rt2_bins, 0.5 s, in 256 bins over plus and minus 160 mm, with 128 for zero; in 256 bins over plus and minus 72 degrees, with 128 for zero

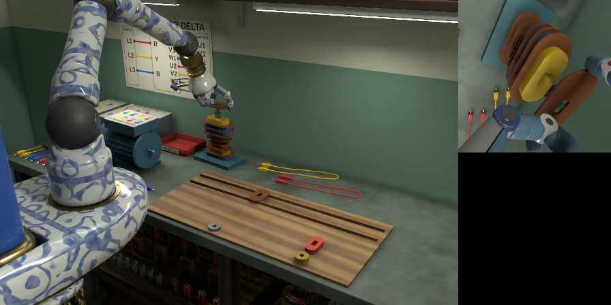R 659 101 193, 40 -4 -92, 91 -6 40, 84, tips 0 28 101, 57 29 146, -52 28 147. Base. Camera -528 -857 693, 73 55 -39, 59 -81 -3

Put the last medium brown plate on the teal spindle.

0 128 128 110 128 128 128 131 128 128 128 128 128 128 128 128 128 128 128 128
